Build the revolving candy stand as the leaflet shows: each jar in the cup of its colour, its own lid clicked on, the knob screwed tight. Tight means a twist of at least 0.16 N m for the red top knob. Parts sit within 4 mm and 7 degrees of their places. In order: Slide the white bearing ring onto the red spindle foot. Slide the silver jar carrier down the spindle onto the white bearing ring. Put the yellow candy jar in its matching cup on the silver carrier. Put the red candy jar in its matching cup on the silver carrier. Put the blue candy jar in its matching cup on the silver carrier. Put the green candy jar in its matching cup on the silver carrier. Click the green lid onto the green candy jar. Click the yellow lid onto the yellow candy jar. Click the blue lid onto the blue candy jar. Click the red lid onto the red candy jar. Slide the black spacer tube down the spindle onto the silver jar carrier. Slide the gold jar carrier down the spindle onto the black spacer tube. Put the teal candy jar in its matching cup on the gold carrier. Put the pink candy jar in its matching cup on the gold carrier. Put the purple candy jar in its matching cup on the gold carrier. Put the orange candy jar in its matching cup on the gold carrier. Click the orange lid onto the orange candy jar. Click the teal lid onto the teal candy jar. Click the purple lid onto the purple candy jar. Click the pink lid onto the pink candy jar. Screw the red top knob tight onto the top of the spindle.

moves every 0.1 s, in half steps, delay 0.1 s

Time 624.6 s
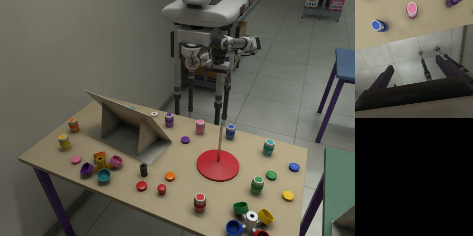C536 R548674564500600500408500540110e605644627

hold
R500496500
R500486500e500486500
R500472500e500470500
R500458500e500456500
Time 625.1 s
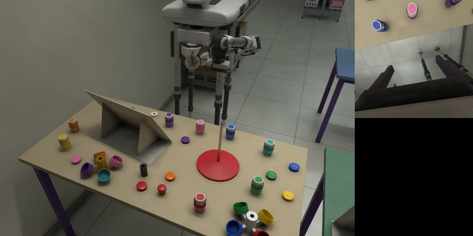C536 R548672563500600500408500540110e605643627

R500448500e500452498
R500440500e498448498
R500450500e498454500
R500460500e500460500
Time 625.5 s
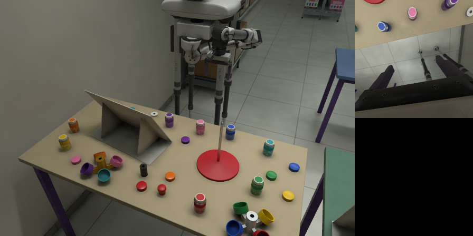C536 R548660564500600500408500540110e605631627

R500462500e502460500
R500456500e500454500
R500456500e500456500
R500456500e500458500
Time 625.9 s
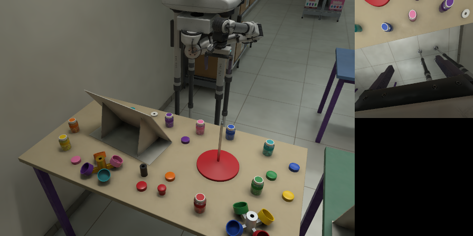C536 R548651564500600500408500540110e605623627

R500458500e500458500
R500458500e500458500
R500460500e500458500
R500468500e502462502
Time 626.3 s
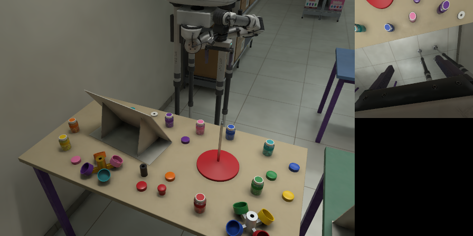C536 R548644564500600500408500540110e605616627

R500484500e502476502
hold
R500500500
hold
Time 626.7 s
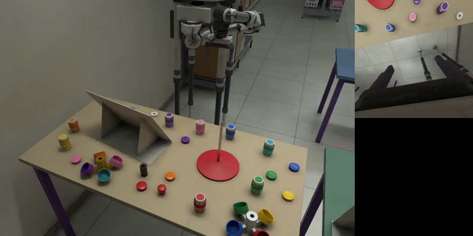C536 R548641564500600500408500540110e605611627

hold
R498502498500498500460
R485518494500492498460
R470538487499484494460
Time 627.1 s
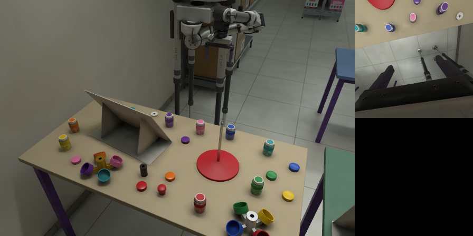C536 R547642563500600500407500538110e605611626

R447566480497470488500
R431584476494458485466
R415592478494450483500
R407588483492448483500e456470378
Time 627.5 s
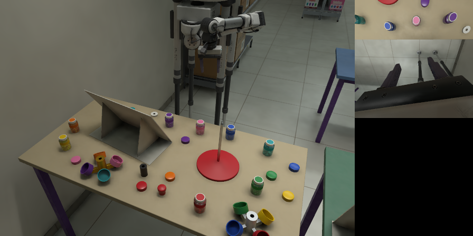C536 R536655559509600499402509517070e603606618

R404580487488446483500e446490361
R401572493486446484500e432506351
R401564499484446482500e414514349
R398560508482446482500e396518353
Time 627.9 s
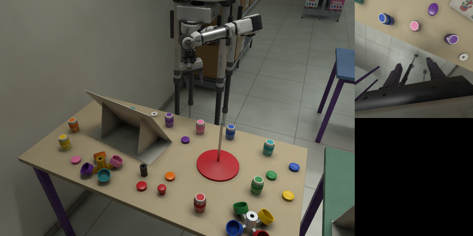C536 R517671558523597497405521478064e591602591

R399556512480446484500e378506369
R399554514480448484500e362494385
R397554516478448484500e345498399
R396556520476448485500e337510412
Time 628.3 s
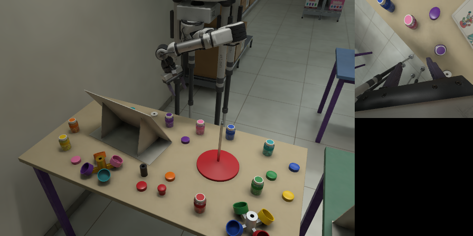C536 R496683560536593495423527443064e566604564

R396556524474450485500e332524427
R397558528472450485500
R399562536470452485500
R406570543468454486500e331538481
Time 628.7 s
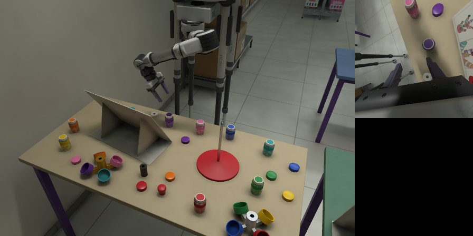C536 R473696566550586493455519413064e523610547

R425586545470458487500e346546496
R446596540471462489500e375560502
R473582525477470493500e420558503
R489556511485480496500
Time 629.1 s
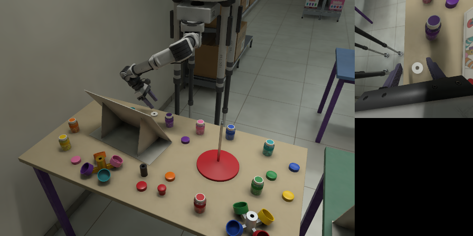C536 R462712574559580491479505402064e501618547

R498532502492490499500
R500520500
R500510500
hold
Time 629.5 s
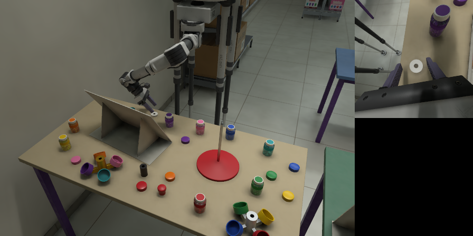C536 R461719575561579491486500401064e494624547

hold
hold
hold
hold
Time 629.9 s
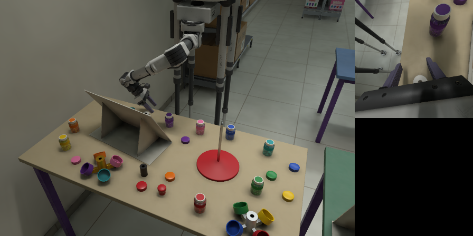C536 R461719575561579491486500401064e495624547

R492480503
R485464506
R472470505
R464492502
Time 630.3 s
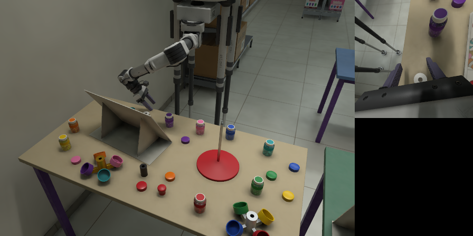C536 R458714575561579491486500401064e493622548

R470512498
R484524498
R496524496
R498518498
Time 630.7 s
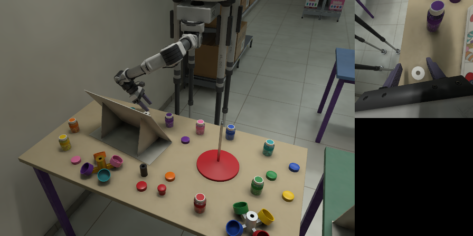C536 R454717575561579491486500401064e490624549

hold
hold
R500500498
hold
hold
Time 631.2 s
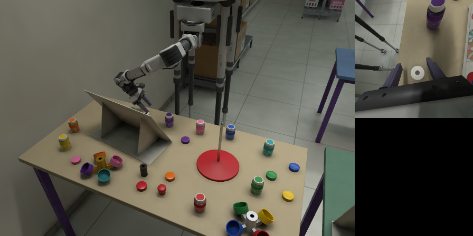C536 R454719575561579491486500401064e489626549

hold
R502482500
R500466498
R486470500
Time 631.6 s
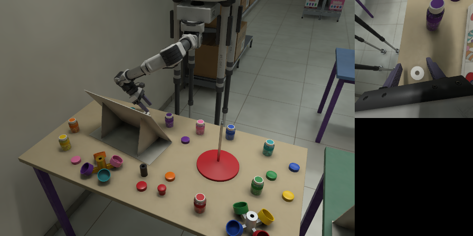C536 R454716575561579491486500401064e489625549

R472490503
R474514503
R486526500
R494526499
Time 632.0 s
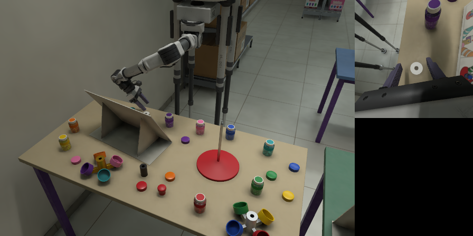C536 R450716575561579491486500401064e487624550

R496518500
hold
hold
R500500500
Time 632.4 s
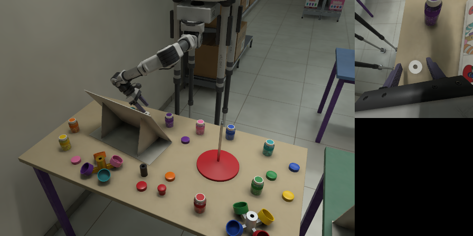C536 R449719575561579491486500401064e485627550

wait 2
R500518500
R500536500
R500542500
R498532502
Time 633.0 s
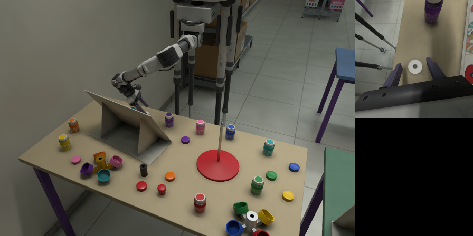C536 R449723575561579491486500401064e484630550

R498522502
R498514502
R500508500
hold
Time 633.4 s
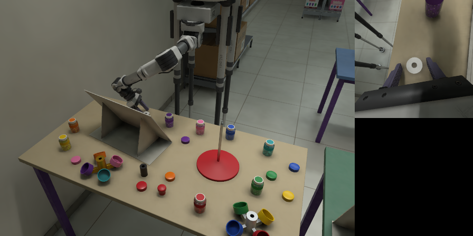C536 R449728575561579491486500401064e483632551

hold
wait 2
R500500500500500500460
R500500500500500500460
R500500500500500500460
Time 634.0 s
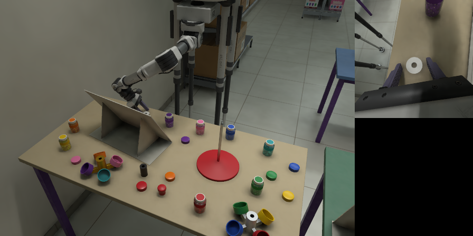C536 R449728575561579491486500401063e483632551

R500500500500500500460
R500500500500500500460
R500500500500500500490
R500490500500500500490
R500474500500500500490
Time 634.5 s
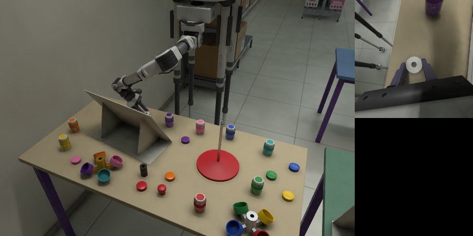C536 R449728575561579491486500401040e483632551

R509458489
R523454473
R540450449
R554442429
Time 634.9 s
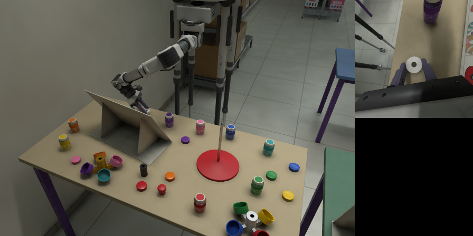C536 R451721573560579491485500401040e487627550

R564434414
R568432408
R570434405
R568436408
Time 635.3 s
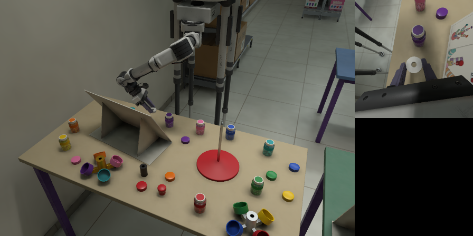C536 R464707554560579491486500401040e508612547

R566434410
R566434410
R568434410
R568432410
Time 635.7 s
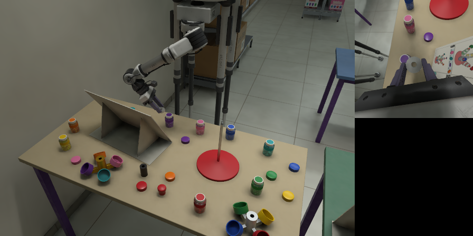C536 R478693535560579491486500401040e523602550

R570430411e561472519
R573430415e568490516
R577434417e562492517
R577438417e548484519
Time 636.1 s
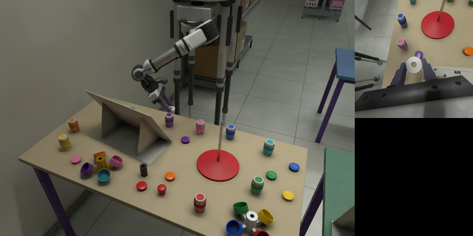C536 R490681519560579491486500401040e533599552

R579440416
R583446418
R589452417
R593460417
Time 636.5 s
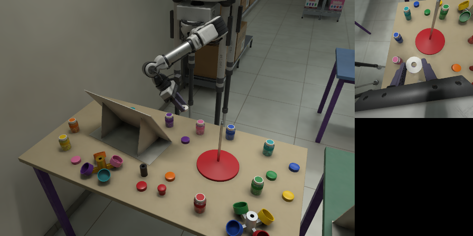C536 R506669502561579491486500401040e542596556

R597464418
R599468420
R600472424
R596482426
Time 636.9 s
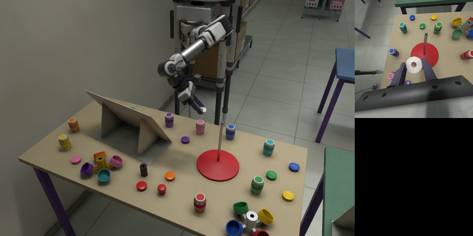C536 R525661485561579492486500401040e547596558

R579492438
R551502458
R527504477
R515504486
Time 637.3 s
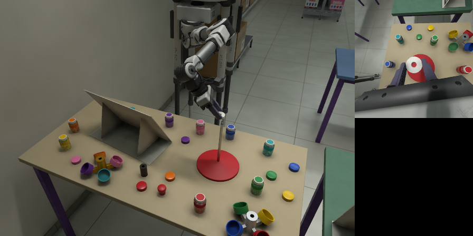C536 R542658473561579492486500401040e549599557

R507504493
hold
hold
hold
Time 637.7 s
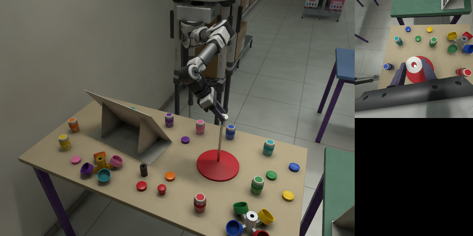C536 R544659471561579491486500401040e549601556

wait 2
R500502500
R500506500
R500510500500500498500
R500512500
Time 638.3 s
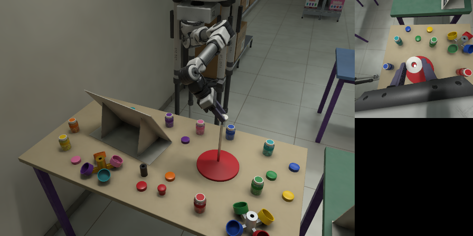C536 R544660471561579491486500401040e549601556

R498512500
R500510500
R500510500
R500512500
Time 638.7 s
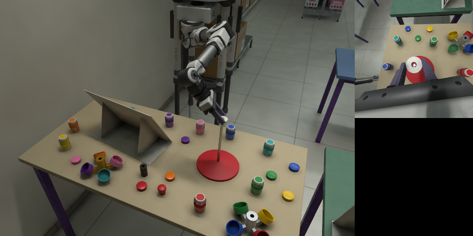C536 R544662471561578491486500401040e549602556

R500512500
R500510500
R500510500
R500512500
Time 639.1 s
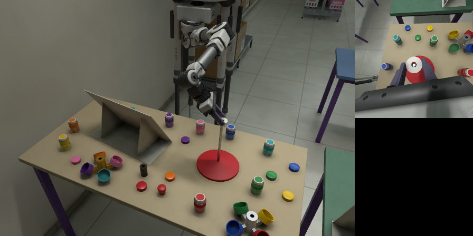C536 R544665471561578491486500401040e549603555

R500512500
R500510500
R500510500
R500508500
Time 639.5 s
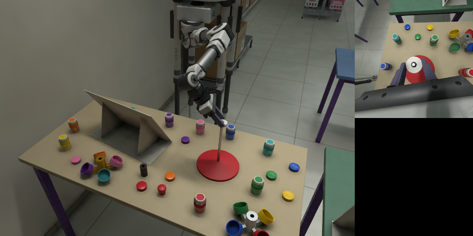C536 R544667471561578491486500401040e549604555

hold
hold
R500502500
R500512500
R500524500
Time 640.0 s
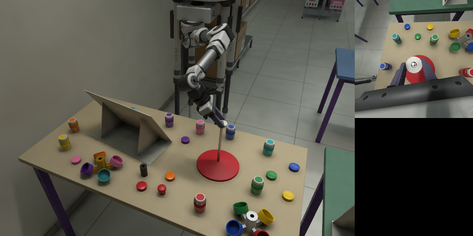C536 R544668471561578491486500401040e549605555

R500536500
R500544498
R498554498
R498560500
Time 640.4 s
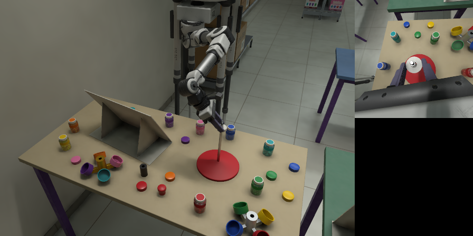C536 R544674471561578491486500401040e549607554

R498564500
R500562498
R500562498
R500562498
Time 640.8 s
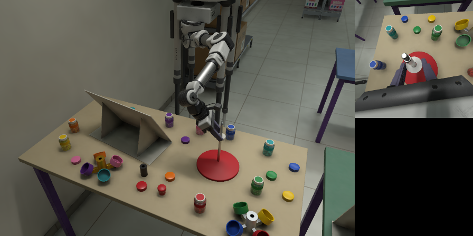C536 R544688471562578491486500401040e549615551

R500564498
R500564498
R500564498
R500562498
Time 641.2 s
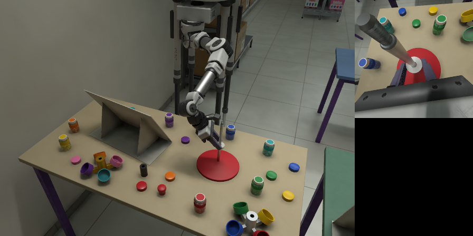C536 R544701471561578491486500401040e548623549

R500562498
R502562498
R502554500
R502542500
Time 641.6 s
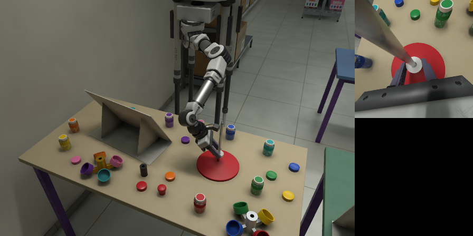C536 R544713471561578491486500401040e546630548

R502530500
R502522500
R502516500
R500512500
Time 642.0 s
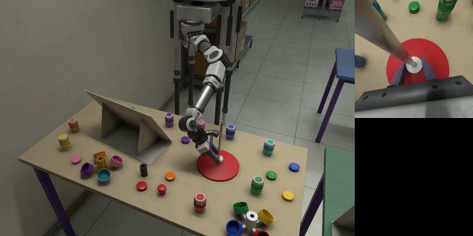C536 R544719471561579491486500401040e546633548

R500506500
hold
hold
R500502500500500500516
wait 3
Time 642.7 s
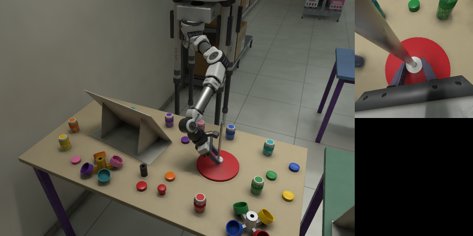C536 R544720471561578491486500401040e545634548

hold
hold
R494490501
R482470504
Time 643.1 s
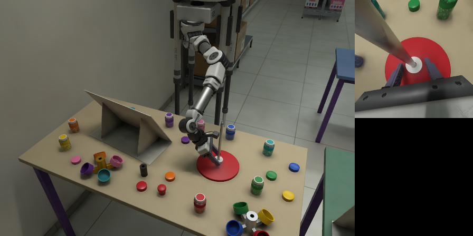C536 R544720471561578491486500401056e545633548

R470446503502502502500
R460426503505506505500
R455408493507512511506
R453392479510516515500
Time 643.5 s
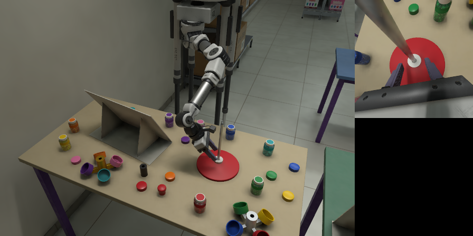C536 R537709472559580491483501402056e545624548

R459384462510522519500
R467384443511524523500
R486386433511526525500
R502386431511528523500
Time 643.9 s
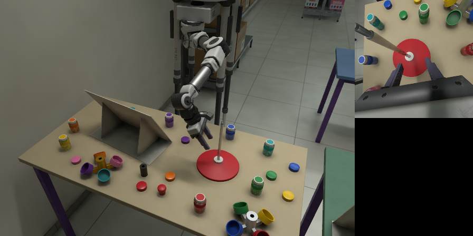C536 R530688465548587489470505405062e544617549

R530394446509528523500
R555404469507528521500
R578432497504526520500
R583468519502522516500
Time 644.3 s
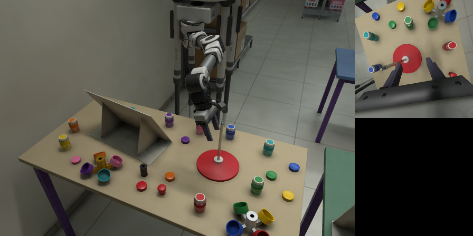C536 R536665454529595487449504414062e543612550

R574504528501518512500
R553526526501512510500
R530528517501508506500
R513518509
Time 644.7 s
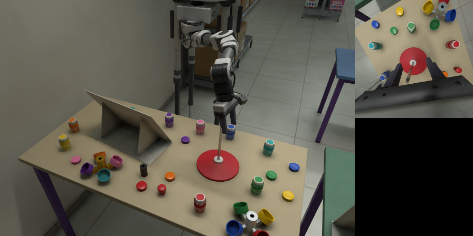C536 R550665459519597486439500420062e557612556

hold
hold
hold
B503501500
B512506499
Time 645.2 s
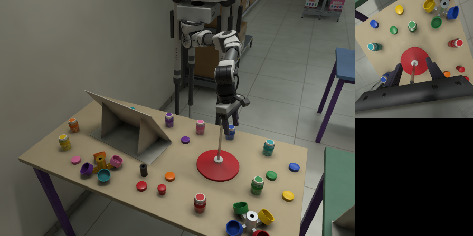C536 R551667459519597486439500421062e558612556

B525512499
B538518498
B548522498
B555526497
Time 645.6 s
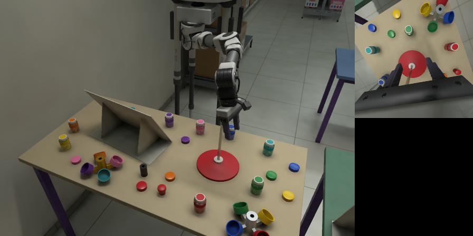C536 R551666450519597485438500421062e558612547

B558528497
B558527497
B554525497
B547522497
